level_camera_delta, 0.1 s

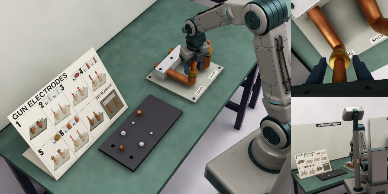R 167 1039 1073, 1 100 0, 90 0 44, 52. Camera 1979, -2 75 66, 100 3 0

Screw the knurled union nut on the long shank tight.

R500500500500445500500
